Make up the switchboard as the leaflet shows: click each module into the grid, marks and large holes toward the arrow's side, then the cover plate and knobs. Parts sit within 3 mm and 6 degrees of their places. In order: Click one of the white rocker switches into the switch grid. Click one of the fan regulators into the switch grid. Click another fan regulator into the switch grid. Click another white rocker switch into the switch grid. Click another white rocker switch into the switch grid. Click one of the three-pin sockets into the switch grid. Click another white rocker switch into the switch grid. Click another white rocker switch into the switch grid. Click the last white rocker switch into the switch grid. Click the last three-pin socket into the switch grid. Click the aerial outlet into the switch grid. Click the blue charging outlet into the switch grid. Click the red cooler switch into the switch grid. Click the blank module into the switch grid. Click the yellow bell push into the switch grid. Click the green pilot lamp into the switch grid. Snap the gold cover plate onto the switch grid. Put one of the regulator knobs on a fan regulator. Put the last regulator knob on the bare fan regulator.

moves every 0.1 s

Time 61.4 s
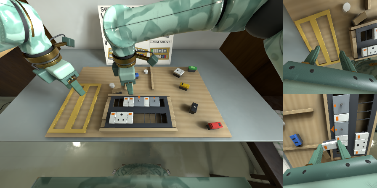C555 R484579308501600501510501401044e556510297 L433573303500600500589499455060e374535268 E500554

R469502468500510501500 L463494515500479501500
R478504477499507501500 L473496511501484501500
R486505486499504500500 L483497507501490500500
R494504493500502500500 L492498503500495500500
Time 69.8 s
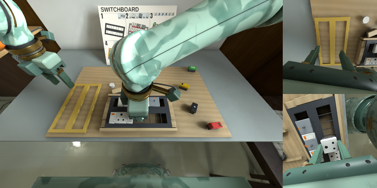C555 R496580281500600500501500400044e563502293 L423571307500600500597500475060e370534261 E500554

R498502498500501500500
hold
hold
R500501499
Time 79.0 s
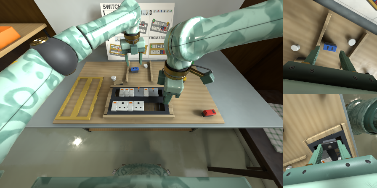C555 R520580299501600500485500401044e588505289 L488585357500600500598500520060e443537301 E500554

R453498488500487501500
R466500491500490501500
R479502494500494501500
R490502498
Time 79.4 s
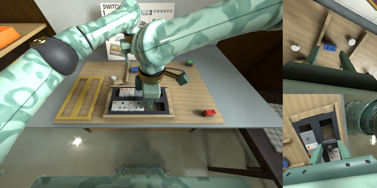C555 R504580295501600500500500400044e573505293 L488585357500600500598500520060e443537301 E500554

hold
hold
R500499499
R500500499 L500500499
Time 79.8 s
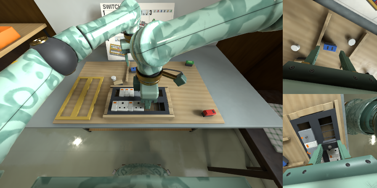C555 R503581295500600500500500400044e573505294 L488585357500600500598500520060e442537301 E500554

R500502499 L500503499
R500504499 L501506500500499500500
R500506499 L501510500500498500500
R500509499 L500513499
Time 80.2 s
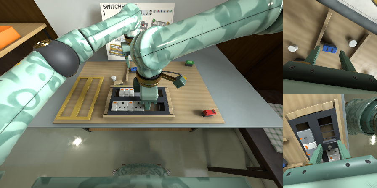C555 R503583294500600500500500400044e572506294 L488589357500600500598500521060e443538301 E500554

R500511500 L500513499
R500511500 L500510499
R500510499 L500506499
R500510499 L500504500
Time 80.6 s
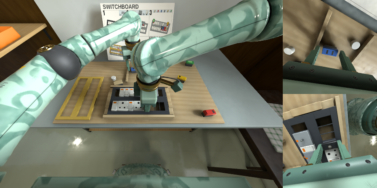C555 R503588295500600500500500400044e572509296 L488593357500600500598500521060e442541301 E500554

R500509499
R500508499
R500509499
R500507500
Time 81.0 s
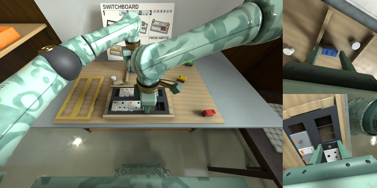C555 R503590295500600500500500400044e571511296 L488593357500600500598500521060e443541301 E500554

R500506500
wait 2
R500503500
R500500499
hold
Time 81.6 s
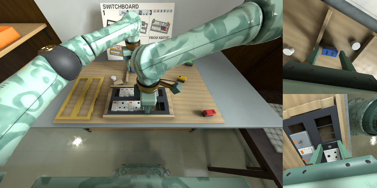C555 R503590294500600500500500400044e571511296 L488593357500600500598500521060e443541301 E500554

R500500499500499500514 L500499499500500500475
R500500500500499500510
hold
R500499499
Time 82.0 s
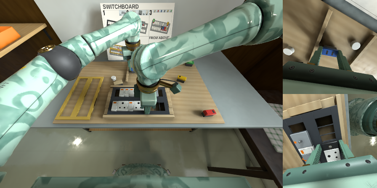C555 R503590295500600500501500400054e571511296 L488593357500600500598500521044e443541301 E500554

R501498499500501500500 L500498499500499500500
R504492499500503500500 L501491496500497500500
R510485499500507500500 L503483490500495500500
R525482497500516500500 L508478477500487500500
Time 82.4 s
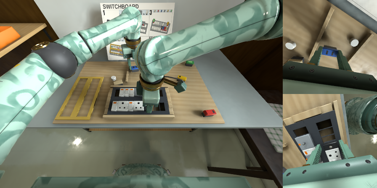C555 R507586294500600500492500400054e574508295 L489588354500600501596500528044e441539301 E500554

R540483495501525500506 L512478464500478500500
R551486494500532500500 L517480451499470500500e480476499
R557491494500536500500 L519484443498466500500e485471498
R561495493500539499500 L519488439498464500500
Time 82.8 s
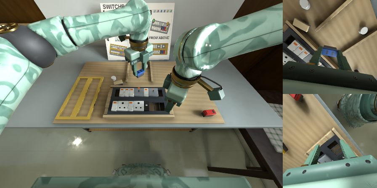C555 R530581292499600501446500416060e594501283 L497580333500600502573499568044e432530300 E500554

R562498493499539499500 L520492439498463500500
R561500493499539499500e553513458 L520495439498463500500
R559502493500537499500e554531457 L520498440498464499500
R554504494500534499500e547539458 L518501445499467500500
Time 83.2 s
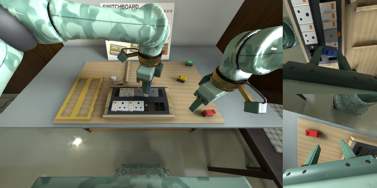C555 R555581290499600500409499459060e619508265 L505579307500600501527499596044e433518299 E500554

R547506495499530499500e535537462 L515504453499471500500
R534507496499522498500e523527472 L510506467499479500500
R522507497500514498500e512519483 L506507479499487500500
R510504499e506509492 L503505490
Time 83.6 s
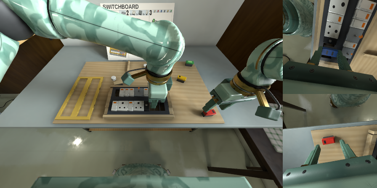C555 R569584288499600500401499487060e630521251 L509582295499600501500500600044e438511297 E500554

R503501500500502499500e502502498
Re499498501
hold
hold
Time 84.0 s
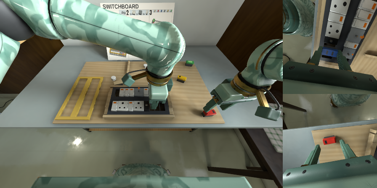C555 R569584288500600500401500488060e630521251 L509582294499600500500500600044e439511297 E500554

R500503499 L499502499
R500507499 L498504499
R500510499500501500500 L498507500500499499500
R501513499 L499510500
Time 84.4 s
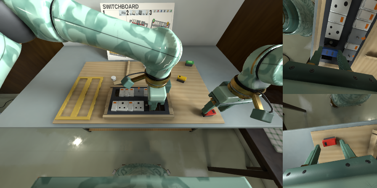C555 R569588288500600500401500488060e630522252 L509584294500600500499500600044e438513297 E500554

R501513499 L499511500500500500500
R500511499 L500511499
R500506500 L500511499
R500503500 L500511499
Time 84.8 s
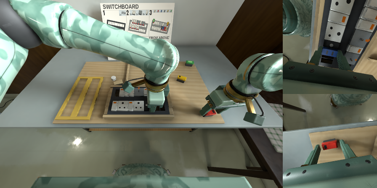C555 R569592288500600500401500488060e630524252 L509589294500600500500500600044e439516298 E500554

R500502500 L500510500
L500509500
L500509500
L500508500
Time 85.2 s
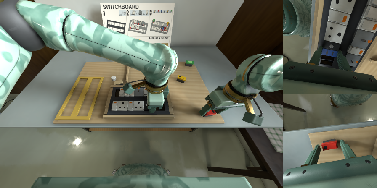C555 R569592289500600500401500488060e630524253 L509591295500600500500500600044e439517299 E500554

hold
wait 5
L500504500
L500501500
L500500500
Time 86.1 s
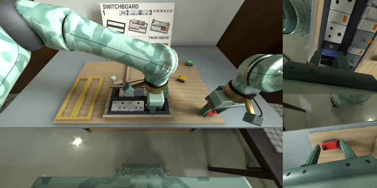C555 R569592288500600500401500488060e630524252 L509591294500600500500500600044e439517299 E500554

R500499500500500500475 L500500500500500500514
L500500500500500500510
hold
hold
